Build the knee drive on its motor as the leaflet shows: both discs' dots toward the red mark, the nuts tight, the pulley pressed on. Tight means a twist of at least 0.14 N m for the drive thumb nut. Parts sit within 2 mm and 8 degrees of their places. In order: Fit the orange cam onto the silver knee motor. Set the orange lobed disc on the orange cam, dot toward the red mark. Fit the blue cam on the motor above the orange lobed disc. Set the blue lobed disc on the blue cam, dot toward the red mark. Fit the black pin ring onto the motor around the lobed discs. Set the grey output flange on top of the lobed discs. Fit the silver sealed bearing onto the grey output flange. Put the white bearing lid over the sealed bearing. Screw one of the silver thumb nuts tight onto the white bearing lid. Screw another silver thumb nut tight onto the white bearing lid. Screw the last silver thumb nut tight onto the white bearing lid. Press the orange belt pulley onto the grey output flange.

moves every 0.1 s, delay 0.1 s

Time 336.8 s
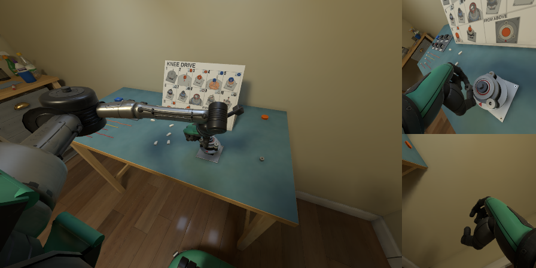C542 R638579278554571545508442581015t517526607i517568608m506543574r490540566l479539560e602540154 L493598342499600502558503419004t518467606i518441607m506455563r490458556l478459551e425539317 E522536

L500502502497536499500t501492496i502509496
L499501502497544499500t501491496
L499501502499545499500e461493480
L500502502500545500500m500500499r499499499
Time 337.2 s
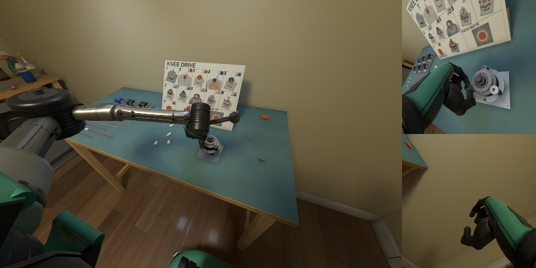C542 R638579278554571545508442581015t517526607i517568608m506543574r490540566l479539560e602540154 L494597343500600499513499401004t518467606i519441607m506455563r490458556l478459551e415538313 E522536

L500502501500542500500t501493497i501507497
L500501501500528499500t500498499i500503499m500501500r500500499
L500501500500513499500t500501500i500499500m500500501r501501500
L500500500500503500500t500502500
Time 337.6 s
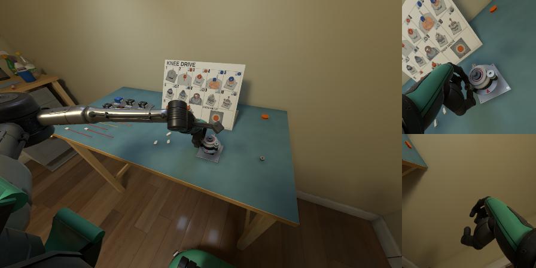C543 R638579278554571545508442581015t517526607i517568608m506543574r490540566l479539560e602540154 L494597343500600500465500406004t518467606i519441607m506455563r490457556l478459551e402536305 E522536

L500498500499495500500t500503500i500499500
L500497500499475500500t500502500
L500496499500454500500e534500523
L500496498501443500500e549499528
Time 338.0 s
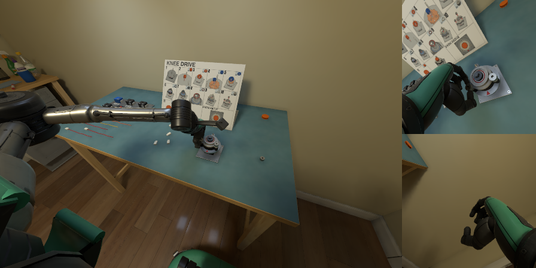C543 R638579278555571545508442581015t517526607i517568608m506543574r490540566l479539560e602540154 L493596342500600499487499401008t518470606i519439607m506455564r491458556l478459551e404536306 E522536

L501497498501440501500t500499500
L501500498500440501500e555501522
L501499499500445502500t500498501i499502501m500502511r499502510l501502509e550486516
L500498500501464502500t500498499i499502499m500502510l501502508e534481509
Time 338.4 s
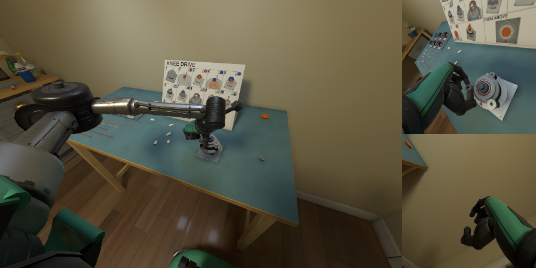C543 R638579278554571545508442581015t517526607i517568608m506543574r490540566l479539560e602540154 L494596342501600499567498425007t518469606i519439607m506455564r491458556l478459551e424537316 E522536

L500498500501487501500t500494497i500505497m500501506r499501506l501501505e515484503
L499499501500518500500t502490495i501508495m500500497r500499498l500499498e491486497
L498499502499543500500i502508496m500500497r500500497
L498499502499555500500i501507497m500500497r500500497
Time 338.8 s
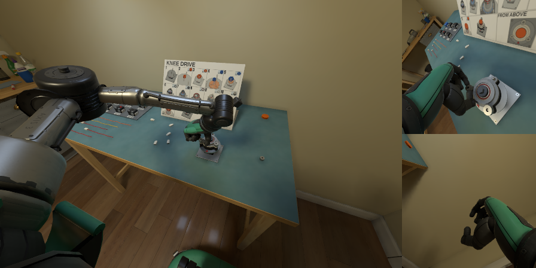C543 R638579278554571545508442581015t517526607i517568608m506543574r490540566l479539560e602540154 L494596342500600500568500426004t517468606i518441607m506457570r490459563l479460557e430530318 E522536

L499500502500557500500t501491496i501508496m500500497r500500497l500499498
L499500502500557500500i501508496l500499498
L500500502499557500500m500500497r500499497l500499498e452502472
L500500502499555500500m500500497r500499497l500499498
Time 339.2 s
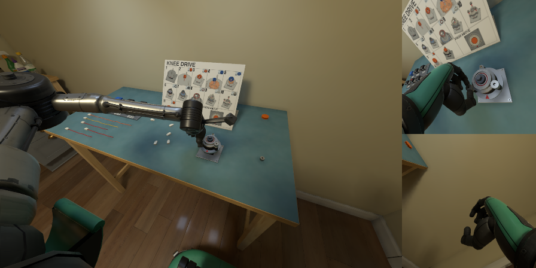C543 R638579278554571545508442581015t517526607i517568608m506543574r490540566l479539560e602540154 L494596342500600499492499400004t518467606i518441607m506457567r490459560l478459554e411529310 E522536

L500501501500552499500
L500500501500536499500
L500500500500516499500m500499498r500499498l500500498
hold
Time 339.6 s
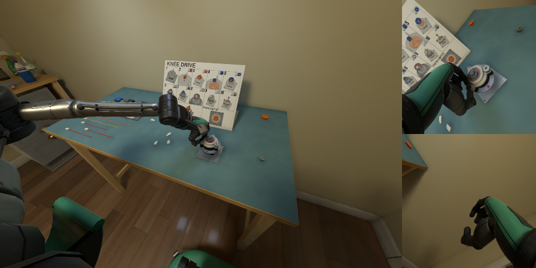C543 R638579278554571545508442581015t517526607i517568608m506543574r490540566l479539560e602540154 L494596343499600500436499423003t518467606i518440607m506457564r490459557l478458552e398531302 E522536

hold
L500500499500502500500t500492496m500499500r500499500
L501500499500499500500t500496498i501504498
L500501498500480500500t500501500i500500499m500500501r500500501
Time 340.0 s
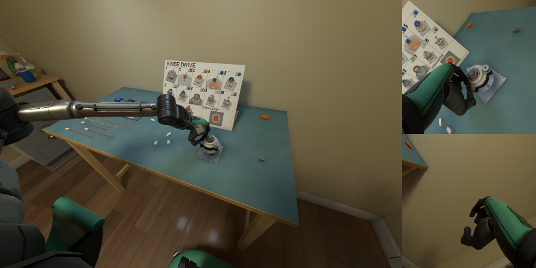C543 R638579278554571545508442581015t517526607i517568608m506543574r490540566l479539560e602540154 L494596343500600500434500425004t518467606i518440607m506455563r490457556l478458551e398531301 E522536

L500501498500460500500i500499500m500501500r500501500
L500500498500447500500t500502500i500499500
L499499499500442500500
L499499499501440501500e550497529
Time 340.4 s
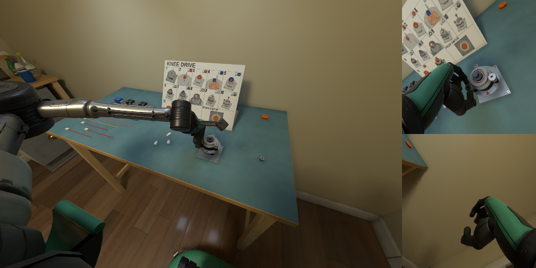C543 R638579278554571545508442581015t517526607i517568608m506543574r490540566l479539560e602540154 L494596342501600499487499401006t518469606i518438607m506456563r490458556l478458551e404531306 E522536

L500499499501440501500t500501500l500500501e555496526
L501498498501441502500e554498521
L501498498500443502500m500501508r500501507l501502507e551491515
L501498499500461502500t500498500i500501500m500500511r500502510l501503508e536484508
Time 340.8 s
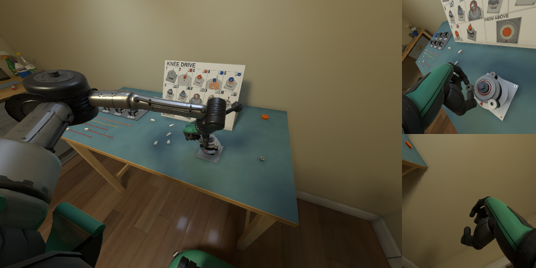C543 R638579278555571545508442581015t517526607i517568608m506543574r490540566l479539560e602540154 L494596341501600499567499426007t518470606i518438607m506456563r490458556l478458551e425531316 E522536

L500497501501486501500t500491497i501507497m500500508r500501507l501502506e515482501
L499498501500516500500t503483492i503515492m500499500r500499500l501500500e493482496
L499499502500541500500t503478488i504518488m500500497r500500497
L499500502500554500500t502483491i502514492m500500497r500500497l501499497
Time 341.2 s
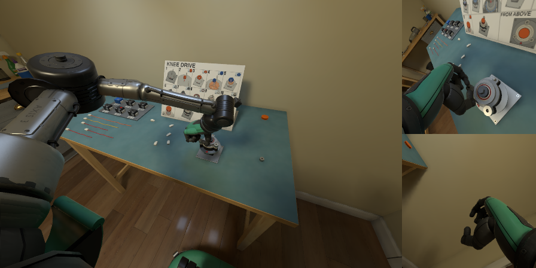C542 R638579278554571545508442581015t517526607i517568608m506543574r490540566l479539560e602540154 L494596342501600500576499435004t517467606i519440607m506457572r490460564l479461558e432524318 E522536

L500500503499557500500i501515491m500500497r500500497l500500498
L500501503499557500500t502482490m500500497l500500498
L500501502500557500500t502483490m500500497r500500497l500500498e451506474
L500501501500555500500t502484491i503514492m500500497l500499498
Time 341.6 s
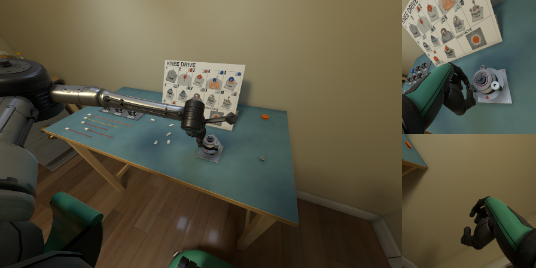C543 R638579278554571545508442581015t517526607i517568608m506543574r490540566l479539560e602540154 L494596342500600499495499400003t517467606i518440607m507457567r491459560l479460555e413524311 E522536

L501502501499552500500t502486491i503513492m500500497r499499497l500499498
L501501501499540499500t501492496i502507497m500500499r500500499l500500499
L501501500500522499500t500500501i499500500m500500502r500500501l500501501
L501501498500496499500t499501500
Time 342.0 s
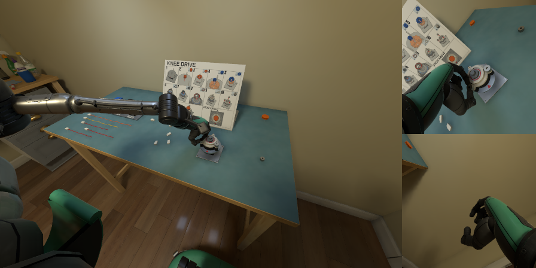C543 R638579278554571545508442581015t517526607i517568608m506543574r490540566l479539560e602540154 L494595343500600500435500424003t519467606i520440607m507457565r490459557l478460552e399526302 E522536

L500501498500469500500t499502500i499498500e512509510
L500501498500451500500i500499500r500500501
L499500499500444500500
L499499499501441500500e548497529
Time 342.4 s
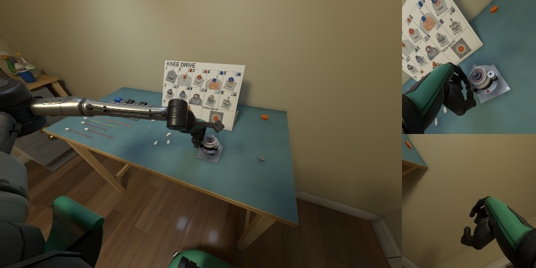C542 R638579278554571545508442581015t517526607i517568608m506543574r490540566l479539560e602540154 L494596342500600499477499403006t517469606i518438607m506456567r490460559l478460554e403529305 E522536

L500499498501440501500e555494528
L501499498501440501500e556496523
L501498498500440501500e553497517
L501498498500450501500i500503501m500500508r500500507l501501506e544490510
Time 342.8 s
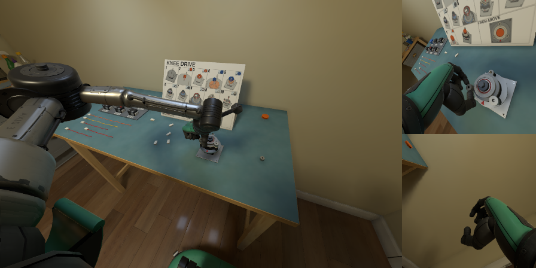C543 R638579278554571545508442581015t517526607i517568608m506543574r490540566l479539560e602540154 L493596342501600500559499419007t517469607i518438607m506456567r490460559l478460554e423528316 E522536

L500499499500474502500t501495498i501504499m500500507r500500506l501500505
L500498501500501501500t501487494i502510495m500500503r499500502l500500502
L499500502500529500500t503481490i503514490m500500497r500500497l500500498
L498499503500549500500t502486493i502511493l501500497e463490489
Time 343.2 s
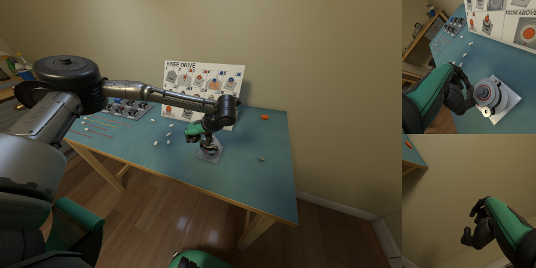C542 R638579278554571545508442581015t517526607i517568608m506543574r490540566l479539560e602540154 L494596342500600500576500435004t517467606i519440607m507457572r490460564l479461558e433525318 E522536

L499500503499556500500t503484492i502512493m500500497r500500497
L500500503499557500500t503484491i502514492m500500497r500500497l501499498
L500500503500558500500m500500497l500500498e448504475
L500500502500557500500i503513492m500500497r500500497l500500498
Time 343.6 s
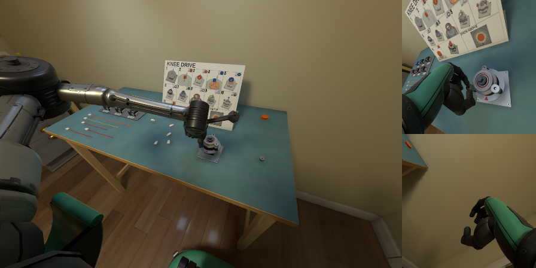C542 R638579278554571545508442581015t517526607i517568608m506543574r490540566l479539560e602540154 L494596342500600499506499400003t517466606i518440607m507457568r490460560l479460555e416524312 E522536

L501501501499553500500t502485492i502512493m500500497l500500498
L501501501499548500500t502487493i502511494m500500497r500499498l500499498e474506481
L501500500500530499500m500499498
L501500500500511499500m500499498l500499499
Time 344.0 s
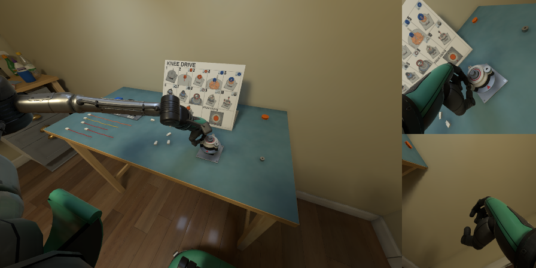C543 R638579278554571545508442581015t517526607i517568608m506543574r490540566l479539560e602540154 L494596343499600500438499422003t517466606i518440607m507457564r491459558l479460552e400526302 E522536

Lr499499499l500499499
Li502510494m500499499
L501500499500500500500t501491495i501508496
L501500499500502500500t500497499i500503499r501500500
L501500499500499500500t500501500i500499500m500501501l500501501
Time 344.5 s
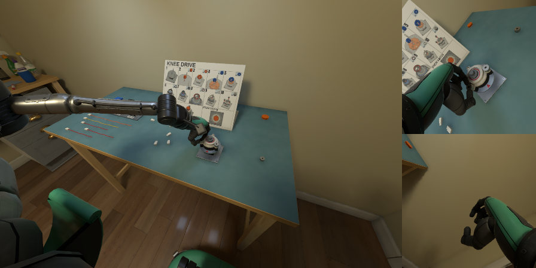C543 R638579278554571545508442581015t517526607i517568608m506543574r490540566l479539560e602540154 L494596343500600500435500424004t517466606i518440607m507455563r490458557l478459551e399526301 E522536

L501500498499480500500t500502500e506508506
L501500498499459500500i500498500
L500500498500447500500
L500498499501442501500
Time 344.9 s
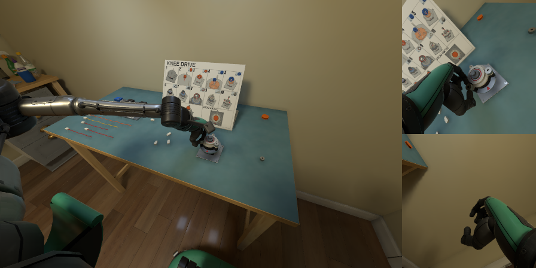C543 R638579278555571545508442581015t517526607i517568608m506543574r490540566l479539560e602540154 L494596342500600499458499409006t517468606i518438607m507456564r491459557l478460552e402528304 E522536

L500499499501440501500e552497529
L500499499501440501500e556496525
L501498498501440501500
L501498498501442501500i500501500m500500508r499501507l501501506e552494514
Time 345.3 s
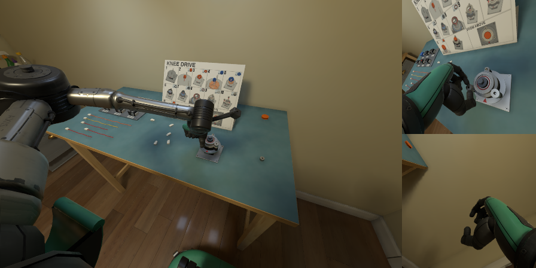C543 R638579278554571545508442581015t517526607i517568608m506543574r490540566l479539560e602540154 L494596342501600499540499408007t517469606i518438607m507456564r491459557l478460552e421527315 E522536

L501499499500461501500t501498500m500500511r499501509l501501507e535488507
L500498500500486501500t501491497i501507497m500500507r499501506l501500505
L499499501500516501500t503483491i503514492m499500500r500499500l500499499
L498500502500541501500t503479487i504518488m500500497r500500497e471491492
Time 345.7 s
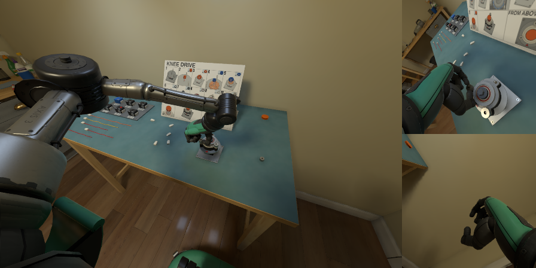C543 R638579278554571545508442581015t517526607i517568608m506543574r490540566l479539560e602540154 L494596341501600500582499443005t517467606i518439607m507456573r490460564l479461558e434525318 E522536

L498500502500553500500t502484491i502514492m500500497
L499500503500556500500t502482490i502516491m500500497r500500497l500500498
L500500503499557500500t502481489i503517490m500500497l501499498e448502478
L501501502499558500500m500500497r500500497l501499498
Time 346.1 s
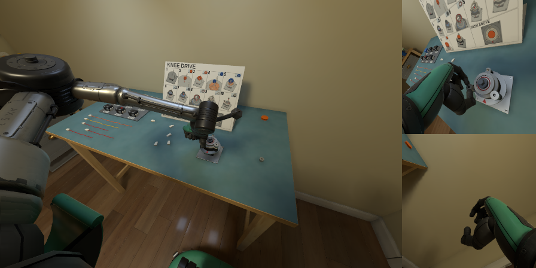C542 R638580279554571545508442581015t517526607i517568608m506543574r490540566l479539560e602540155 L494597342500600500527500404003t518466606i518440607m506456569r490460561l479460556e419524314 E522536

L501501502499555500500t502483490i503515491m500500497r500499497l500499498
L501501501499552500500t502484490m500500497l500500498e467505478
L502501501500540499500t501492495i501508496m500500499r500500499l500500499
L502501500500522499500t499500500i499501500m500500502r500501502l500500501
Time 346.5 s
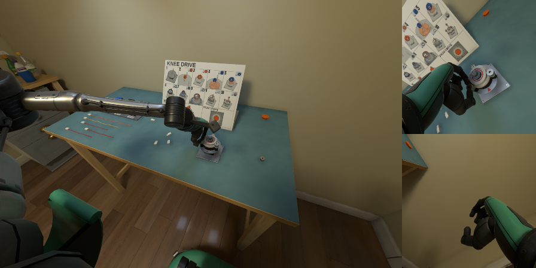C543 R638579278555571545508442581015t517526607i517568608m506543574r490540566l479539560e602540154 L494595343499600499449499414003t517466606i520439607m506456565r490459558l479459553e402525303 E522536

L501501499500497499500t499501500i499499500e499507500
L500501498500470500500i499498500e510513509
L500501498500451500500t500501500
L500499499501443499500
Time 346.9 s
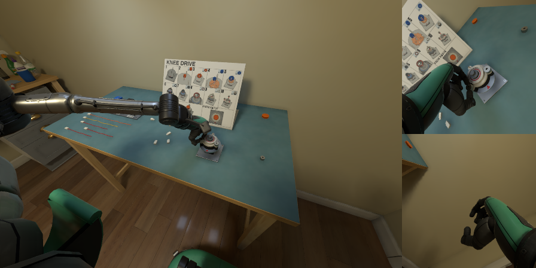C543 R638578278554571545508442581015t517526607i517568608m506543574r490540566l479539560e602539154 L494595342500600500442500418004t517467606i519439607m506456567r490460560l478459554e400527303 E522536

L500499499501441500500l501500500e549496529
L500499499501440501500e554490527
L501498499501440501500
L501498499501440501500e553498517
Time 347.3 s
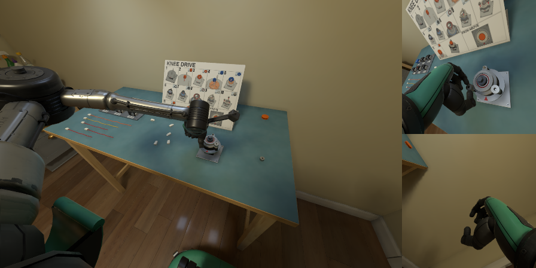C543 R638579278555571545508442581015t517526607i517568608m506543574r490540566l479539560e602540154 L494596342501600499530499405006t517468606i518438607m506456567r490460560l479459554e418527314 E522536

L501499498501450501500i500503501m500500507r500500506l500502506e543489510
L500498499501473501500t501495498i500503499l500502505
L499498501500501501500t502487494i502510495m500500503r500499502l500501502
L498499502499529501500t503481489i503515490m500500497r500500497l500500497e481494495
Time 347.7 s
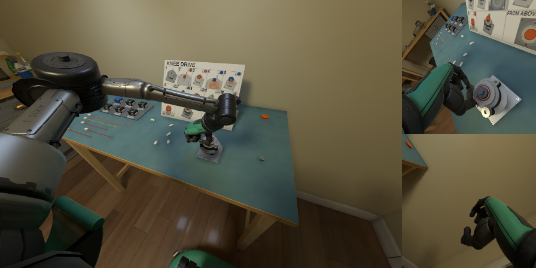C543 R638579278554571545508442581015t517526607i517568608m506543574r490540566l479539560e602540154 L494596341501600500582500443005t516468606i518439608m506457572r490460564l479461558e434524318 E522536

L498499502500548500500t502485492i502512493m500500497r500500497l501500497
L499499503500556500500t503483491i502513492m500500497r500500497l501499498e453493484
L500500503500557500500t504482490i501515491m500500497r500500497l501499498
L500500503500557500500m500500497l500500498
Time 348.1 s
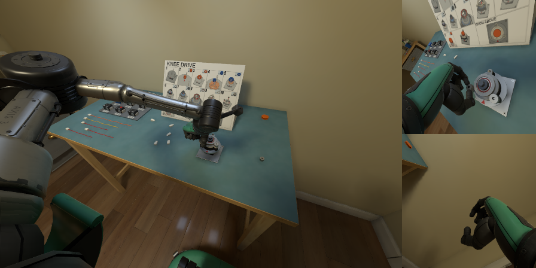C542 R638579278554571545508442581015t517526607i517568608m506543574r490540566l479539560e602540154 L494596342500600500546500411003t516466606i519440607m506457570r491460562l479461556e422522314 E522536

L501500502499556500500t504483490i500514491m500500497r499500497l500500498
Re499500500 L501501502499554500500t503484491i503513492m500500497l500500498e461507475
L502501501499548499500t503485491m500500497r500499498
L503500499500530499500t504486492i497512493r500499498l500499498
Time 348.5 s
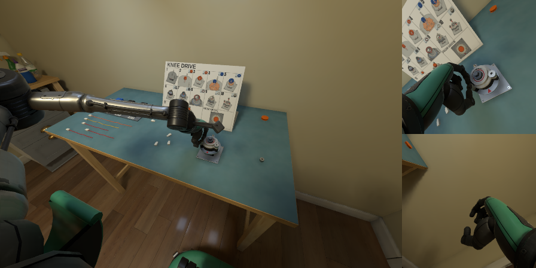C542 R638580279554571545508442581015t517526607i517568608m506543574r490540566l479539560e602540155 L494597343499600499466499406002t516466606i522440607m506457566r490460559l479460553e403525305 E522536

Lm500499498
Lr500499499
hold
L500500500500500500500
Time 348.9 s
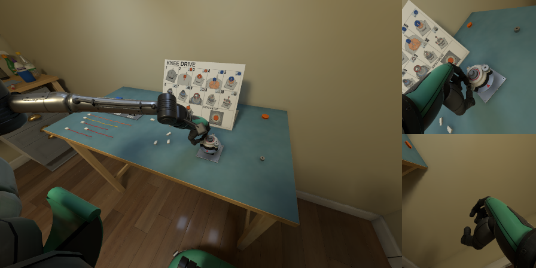C543 R638579278554571545508442581015t517526607i517568608m506543574r490540566l479539560e602539154 L494595343500600500435500424003t517466606i518440607m506456563r490459557l478459551e399525301 E522536

Li502511494m500499500r499498499l500499500
hold
hold
L500500500500500500500
hold
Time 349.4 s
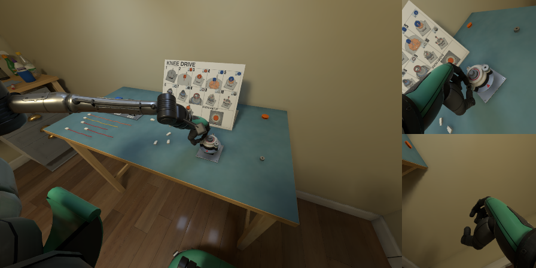C543 R638579278554571545508442581015t517526607i517568608m506543574r490540566l479539560e602539154 L494595343500600500435500424004t517466606i518440607m506455563r490457556l478458551e399525301 E522536

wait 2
Lt503487493
L501500500500501500500t501493497i501505498
L502500500499499500500t500501500i500501500
Re500501500 L501501499499480500500i500499500e507509507
L501501499500459500500t500502500i500498500
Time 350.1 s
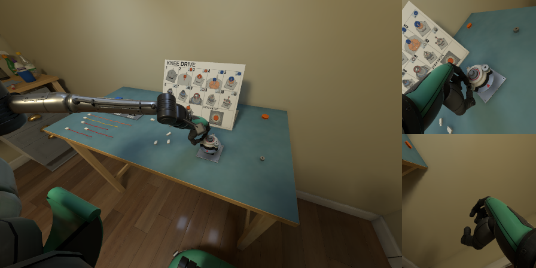C543 R638579278554571545508442581015t517526607i517568608m506543574r490540566l479539560e602539154 L494595343500600500435500424004t517466606i518440607m506455563r490457556l478458551e399525301 E522536

L500500499501446500500
L500499499501442500500
L500499498501441501500e550496528
L500499498501441501500e557496525
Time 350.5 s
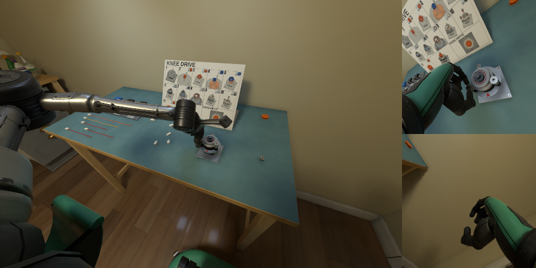C543 R638579278555571545508442581015t517526607i517568608m506543574r490540566l479539560e602539154 L494596342501600499498499400007t516468606i518438607m506455563r490457556l478458551e410527309 E522536

L501498499501440501500t501499500
L501499498500442501500t502500500i500501501m500502509r500503507l501503507e552494514
L501498499500461502500t502498499i500501500m500502511r500503510l501503509e537488507
L500498500501487502500t501491496i501507497m500501508r500502507l501502506
